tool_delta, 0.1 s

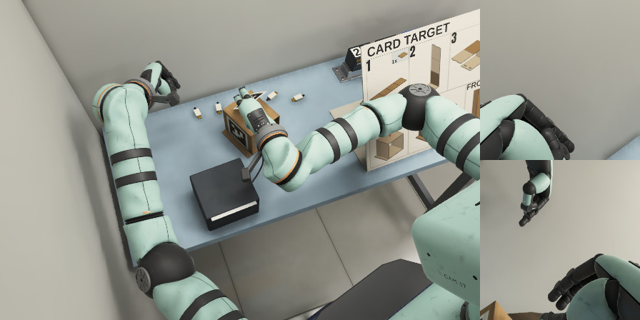R -7 725 546, -16 66 73, -40 -72 56, 14, tips 13 26 105, 18 52 105, 4 52 105. L -153 697 579, 44 84 31, 23 22 -95, 0, tips 18 -37 67, 14 -40 105, 5 -37 63. Base. Camera 872, -2 87 49, 100 2 0

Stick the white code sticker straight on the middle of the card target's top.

R502494505503499504500t500500500i500500500m500500500 L500498497497501505500t500500500i500499500m500500500 B500500500
